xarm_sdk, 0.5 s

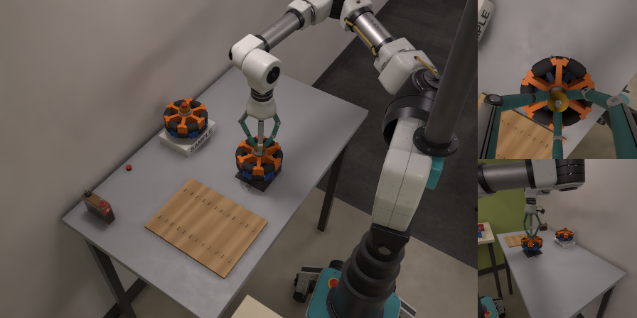R 428 -108 931, 0 0 -100, -99 12 0, 29, tips 0 -20 198, 18 11 200, -18 11 199. Base. Camera 102 744 1931, 27 -59 -76, -91 -42 0
arm.set_servo_cartesian([427.5, -108.3, 931.0, 179.9, 0.0, -97.2])
arm.set_gripper_position(142)
arm.move_thumb(0.0, -20.2, 198.3)
arm.move_index(18.4, 10.8, 199.8)
arm.move_middle(-18.3, 11.2, 199.4)
base.move(0.0, 0.0, 0.0)

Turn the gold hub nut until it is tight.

arm.set_servo_cartesian([427.3, -108.9, 930.9, 180.0, 0.2, -171.1])
arm.set_gripper_position(70)
arm.move_thumb(0.0, -10.9, 195.6)
arm.move_index(3.0, 3.5, 193.8)
arm.move_middle(-4.1, 1.5, 193.8)
base.move(0.1, -0.1, 0.0)
